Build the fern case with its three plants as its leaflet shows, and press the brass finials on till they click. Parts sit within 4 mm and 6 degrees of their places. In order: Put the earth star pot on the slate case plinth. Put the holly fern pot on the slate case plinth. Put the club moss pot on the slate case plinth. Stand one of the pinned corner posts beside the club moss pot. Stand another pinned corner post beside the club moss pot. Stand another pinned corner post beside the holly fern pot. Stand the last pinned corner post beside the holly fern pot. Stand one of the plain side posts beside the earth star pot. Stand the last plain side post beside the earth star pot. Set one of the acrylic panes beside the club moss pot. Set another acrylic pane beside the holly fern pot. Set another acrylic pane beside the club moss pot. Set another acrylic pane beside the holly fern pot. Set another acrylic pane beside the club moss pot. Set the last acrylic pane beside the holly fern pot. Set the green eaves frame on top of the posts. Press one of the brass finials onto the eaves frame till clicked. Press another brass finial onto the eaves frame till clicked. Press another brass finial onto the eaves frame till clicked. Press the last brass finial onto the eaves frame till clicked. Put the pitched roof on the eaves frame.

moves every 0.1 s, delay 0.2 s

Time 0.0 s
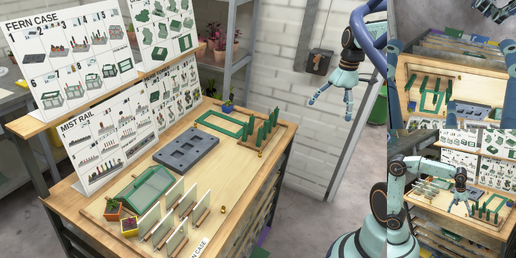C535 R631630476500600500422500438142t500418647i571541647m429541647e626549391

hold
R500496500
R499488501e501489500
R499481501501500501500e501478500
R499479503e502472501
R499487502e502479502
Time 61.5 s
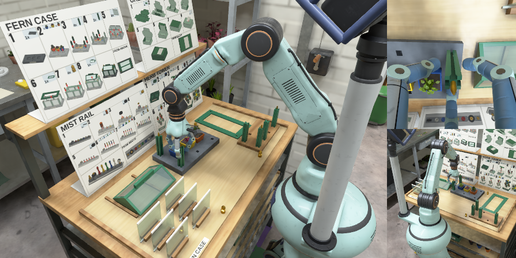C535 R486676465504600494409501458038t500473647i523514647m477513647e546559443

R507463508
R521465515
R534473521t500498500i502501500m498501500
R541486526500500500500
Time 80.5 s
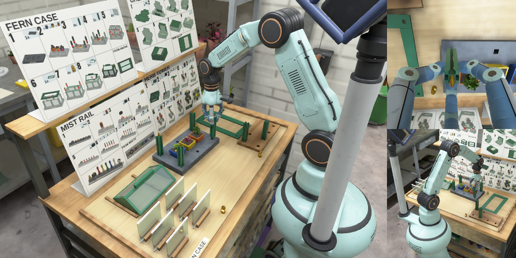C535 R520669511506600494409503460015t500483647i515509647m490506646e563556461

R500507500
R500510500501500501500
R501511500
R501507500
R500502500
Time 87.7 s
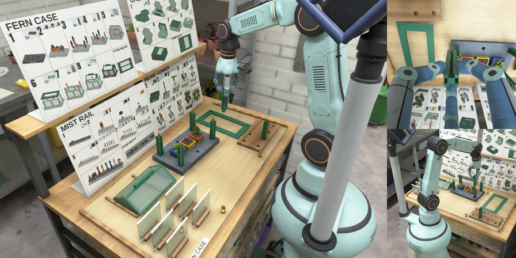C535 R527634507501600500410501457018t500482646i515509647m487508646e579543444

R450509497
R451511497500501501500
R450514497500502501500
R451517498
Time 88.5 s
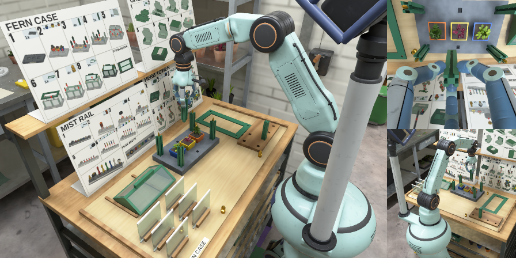C535 R488645505501600499408501460018t500482646i515509647m487508646e556557455

R492541499i486489492m510494495
R498532500
R500521500
R501511500
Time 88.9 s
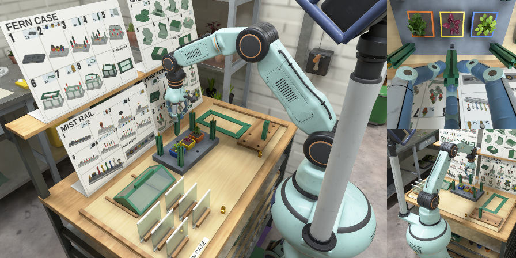C535 R481665504501600499408500460018t500482646i515508647m487508646e546567459

Rt501508496i490492494m505497498
R500500500
hold
hold
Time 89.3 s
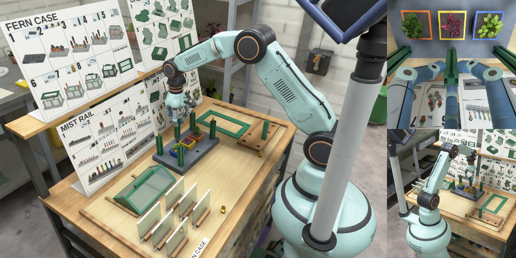C535 R481667504500600499408500460019t500482646i515509647m486508646e545568460

R499502500500500499500
R498504499500501498500
R498504499500501498500
R498503499499501498500
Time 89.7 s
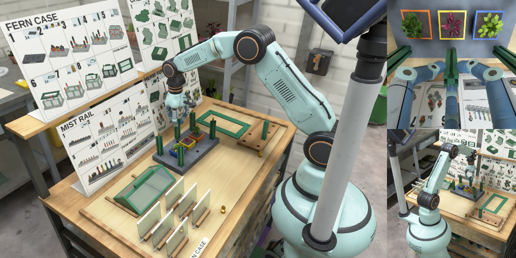C535 R481668504501600499408501461019t500482646i515509647m486508646e545568460

hold
hold
hold
R501501500501500501500
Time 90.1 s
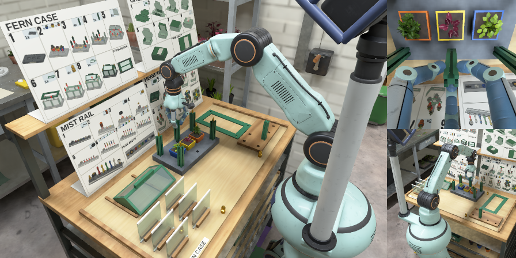C535 R480669504503600499408502462019t500482646i515509647m486508646e543570460

R501503500501499502500
R501505500
R500506501
R500508501
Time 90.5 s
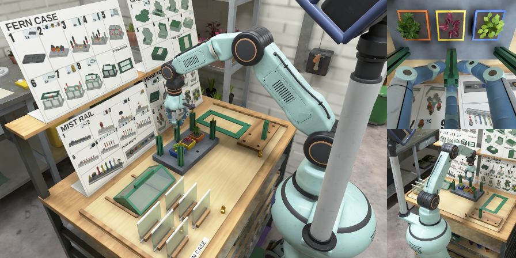C535 R481670504501600499408501461019t500482646i515509647m486508646e544569460

R500508500
R501505500
Rt501509496i490491494m504497498
R500500500
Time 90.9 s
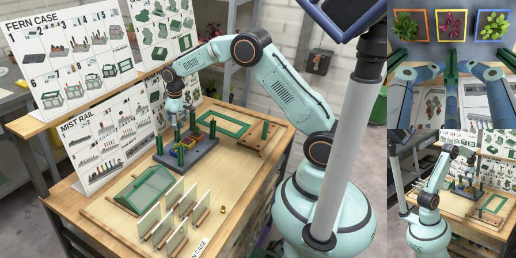C535 R481673504502600499408501461019t500482646i515509647m486508646e543570461

hold
Rt501507497i492493496m503498498
Rt500502499i497498499m501499500
Rt500499500i501500500m499500500
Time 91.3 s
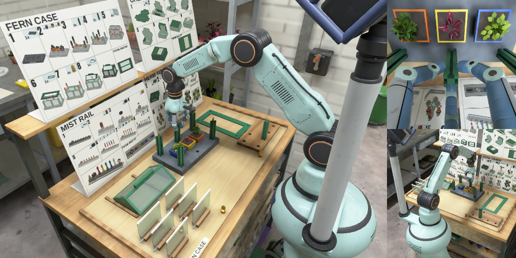C535 R481673504501600499408501461019t500482646i515509647m486508646e543570461

Rt500497500i503501500m497502500
Rt500495500i504502500m496503500
Rt500492500i508504499m492505500
Rt500495500i506503500
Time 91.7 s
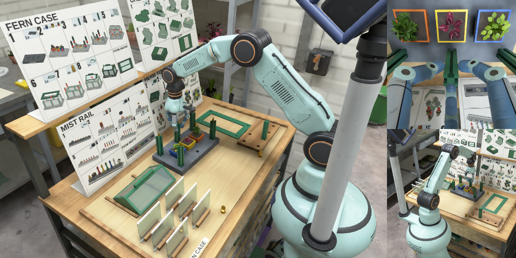C535 R481673504501600499408501461024t500479647i518510647m484509646e543570461

Ri503502500
hold
hold
R500491499
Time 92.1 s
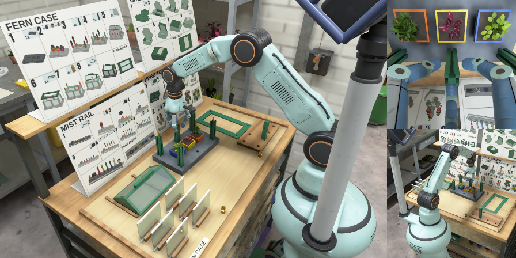C535 R481673504501600499408501461037t500473647i523513647m477513647e543570461

R500481499
R504470500
R511464501
R524466502
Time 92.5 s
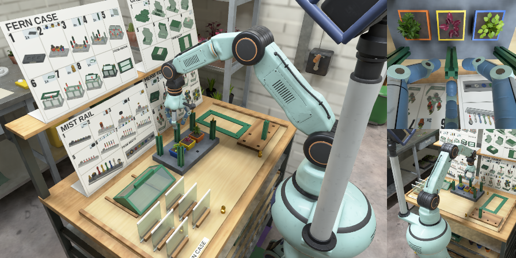C535 R481668504501600499408501461038t500473647i523513647m477513647e544569460

R537475503t500498500i502501500m498501500
R548488504500499500500
R553498505
R553503505500499500500
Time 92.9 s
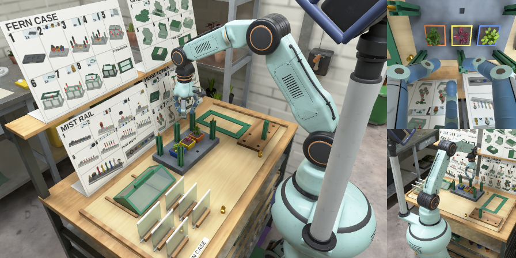C535 R496655505501600500408501460040t500472647i524514647m475514647e557557456

R554504505
R555503505500498499500
R554501506
R553501506500499499500
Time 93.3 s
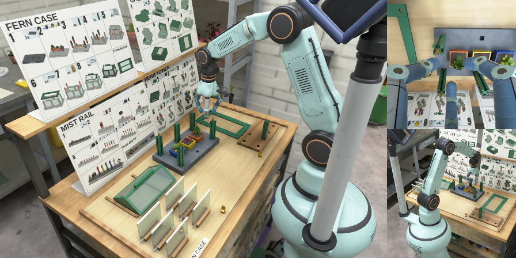C535 R520656508500600500409500459042t500471647i525514647m475514647e570549453

R552502506
R552502504500499500500
R553502503
R554501504501499499500
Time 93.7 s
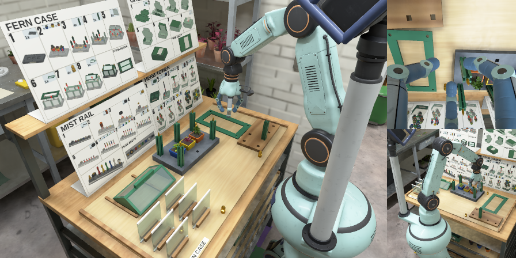C535 R540657510500600500409500458042t500471647i525514647m475514647e578546451

R555502505
R554503505500499499500
R551504505500498499500
R544509505
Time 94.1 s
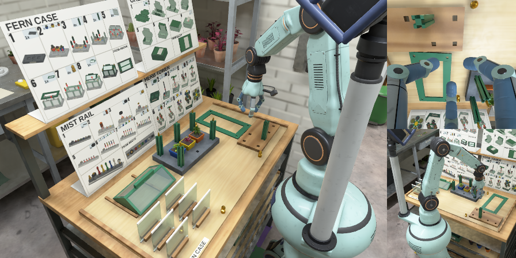C535 R564658512499600500410500456042t500471647i525514647m475514647e587542447

R535513504
R519516503
R505517502
R499511501
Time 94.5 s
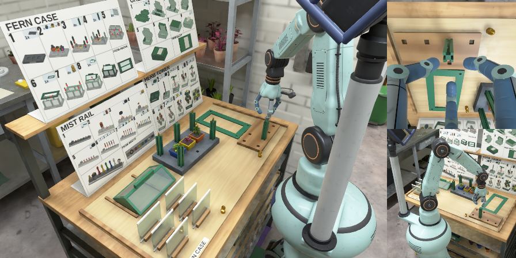C535 R582663514500600500411500455042t500471647i525514647m475514647e592543450

hold
hold
R501506499
R502512499
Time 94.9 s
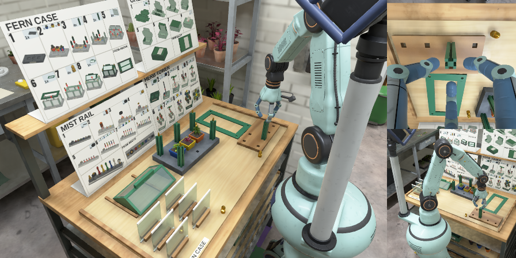C535 R581666514500600500411500455042t500471647i525514647m475514647e591543452

R502517500
R502520501t500505500i495498500m504498500
R502517501
R502512500t500505500i495497500m504498500
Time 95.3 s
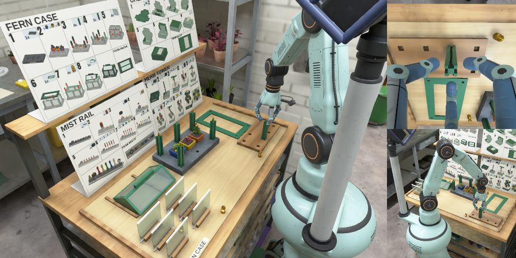C535 R582672514500600500411500455042t500471647i525514647m475514647e591545455

R501506500500500501500t500505500i495497500m504498500
Rt500505500i495497500m504498500
R500500500500500500500t500505500i495497500m504497500
Rt500505500i495497500m504497500
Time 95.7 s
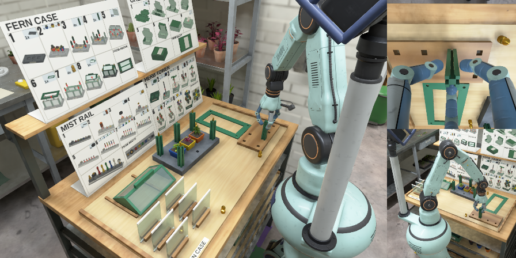C535 R583676514500600500411500455028t500479647i519511647m480512647e590546459

R500500500t500501500i499499500m505497500
Rt500501500i498498499m501499500
Rt500505498i492495496m506497497
Rt500509496i488493494m510495495
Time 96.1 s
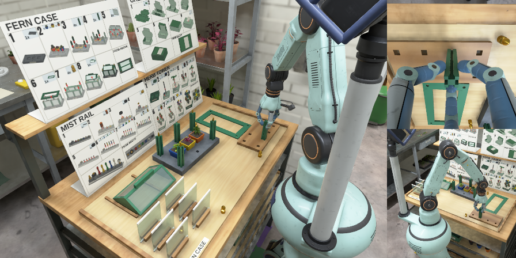C535 R583676514500600500411500455022t500481647i516510648m483509647e590546459

Rt500509496
Rm509495495
hold
hold
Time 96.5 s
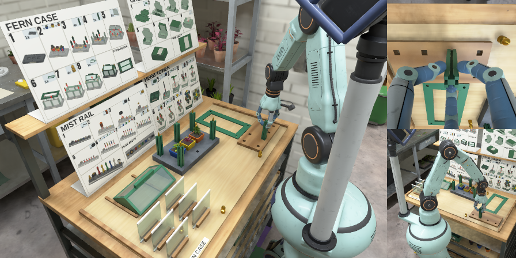C535 R583676514500600500411500455020t500482647i515509647m484509647e590547459

R500491500
R499481500
R490475496
R479474492
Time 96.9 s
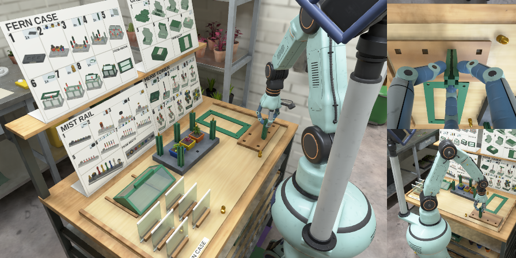C535 R583674514500600500411500455020t500482647i515509647m484509646e590546458

R465482489500501500500
R454492487t500509496i489492494
R450497485499501500500
R450497484t500510496i488491493m510495495
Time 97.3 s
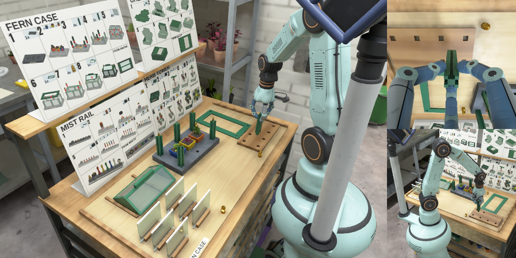C535 R571665510500600500410500456020t500482647i515509647m484509646e589543449

R452497483500501501500t500511495i486490492m511494494
R452497483500502501500m512493494
R450497484
R448498484499501501500
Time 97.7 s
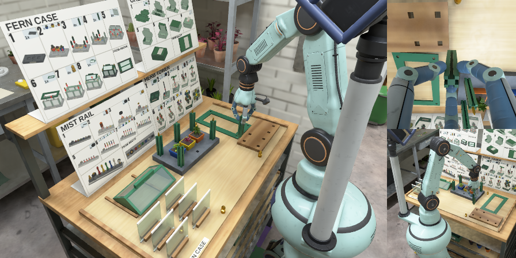C535 R548663502501600501410501457019t500482647i515509647m485509646e582543446

R448498483499501501500
R449497482
R449495481500501501500
R448495482500502501500
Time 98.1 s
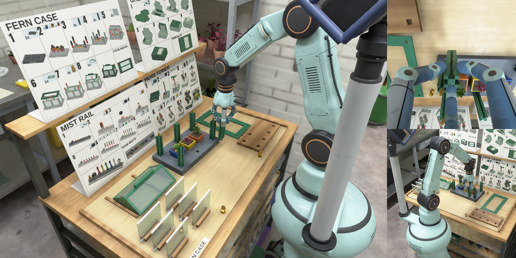C535 R525662495501600500409501459019t500482647i515509647m485508646e573546446

R454501485
R465508489
R480514494
R492516499t500510495i488490493m509495495
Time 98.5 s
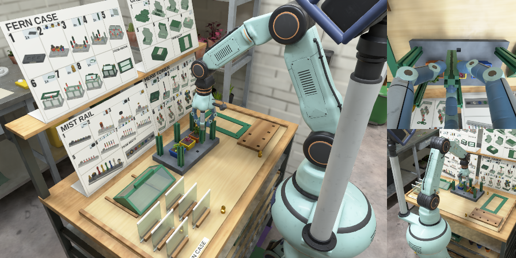C535 R508661488501600500408501460019t500482647i515509647m485508646e566548446

R499510501t500509496i490491494m508496496
Rt500508497m507496497
hold
Rt500509496i490492494
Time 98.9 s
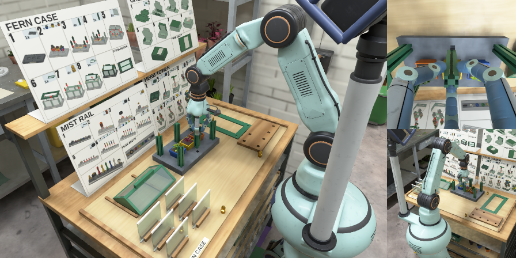C535 R504666488500600500408500460019t500482647i515509647m485509646e561551448

R500501499
R500504498499501499500
R500506498
R500506498499501499500
